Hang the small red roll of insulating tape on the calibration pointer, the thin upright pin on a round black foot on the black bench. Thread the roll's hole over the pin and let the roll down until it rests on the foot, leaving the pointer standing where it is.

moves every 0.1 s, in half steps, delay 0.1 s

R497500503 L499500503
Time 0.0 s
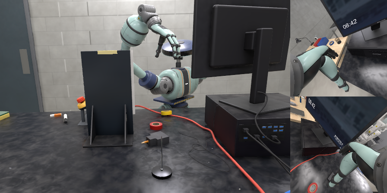C514 R522514488499600500572501431096t515488623i521606624m504606625r487607622e465522551 L630516566501600500428501569096t515512623i521394624m504394625r487393622e646510646

Rm500498500
Ri498500500m500481499r500489501
Ri496500500m500456485r500458494
Ri495500500m502446462r502437467
Rm502461457r503452448
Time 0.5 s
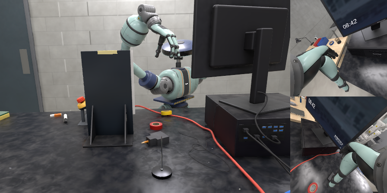C514 R522514488499600501572501431079t515488623i517606624m504559607r488560612e465522551 L630516566500600500428500569096t515512623i521394624m504394625r487393622e646510646

Ri498500500m502485471r502481459
Rr501498479
Rm500499494r500500492
Rm500500496
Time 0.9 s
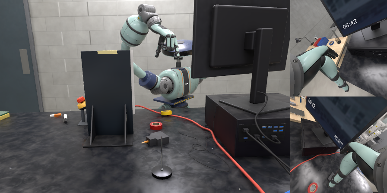C514 R522514488499600501572501431072t515488623i515605624m506544577r490540568e465522551 L630516566500600500428500569096t515512623i521394624m504394625r487393622e646510646

R499500503m500500497
R501504504499496504500
R501512504497492510500
R506520504495488517500
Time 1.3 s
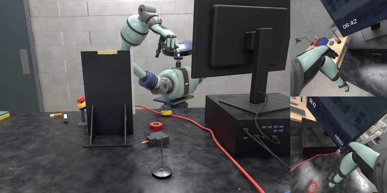C514 R523514488497600500573502432072t515488623i515606624m506544575r490540566e465522551 L630516566501600500428500569096t515512623i521394624m504394625r487393622e646510646

R508528504494482524500
R508534505494476530500e529480492
R508540505494470536500e531478493
R511546507493464541500e535478490 L497498503
